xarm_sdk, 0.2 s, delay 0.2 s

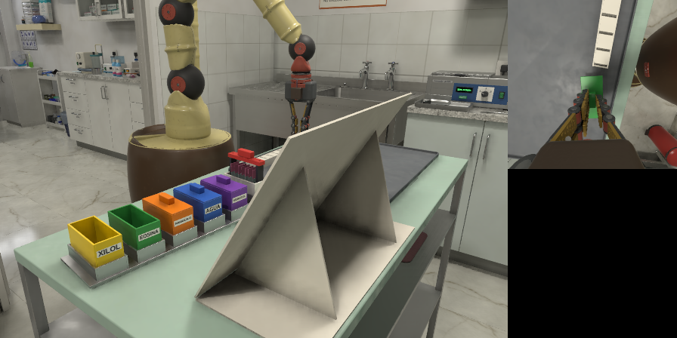R 433 10 924, 1 -1 -100, -99 14 -2, 13. Base. Camera 654 -1190 1226, -28 90 -32, 95 30 0
arm.set_servo_cartesian([433.0, 10.5, 923.7, -179.1, -0.6, -98.3])
arm.set_gripper_position(85)
base.move(0.0, 0.0, 0.0)

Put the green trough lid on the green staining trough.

arm.set_servo_cartesian([418.8, -55.1, 989.4, -178.7, -0.1, -90.9])
arm.set_gripper_position(47)
